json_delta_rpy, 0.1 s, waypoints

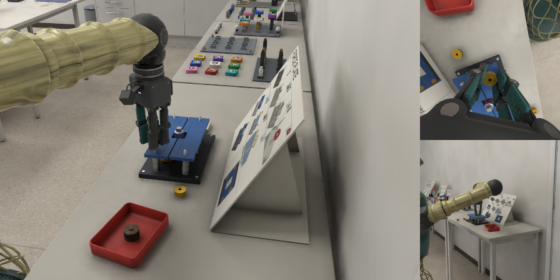R 699 -2 926, 0 1 -100, -67 75 1, 23. Base. Camera 822 -769 1358, 1 87 -50, 100 0 1

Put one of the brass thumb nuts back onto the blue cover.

{"arm": {"position": {"x": -0.1, "y": -0.1, "z": -3.9}, "grip": 0.15}, "base": {"forward": -0.1, "left": 0.1, "turn_left": 0.1}}
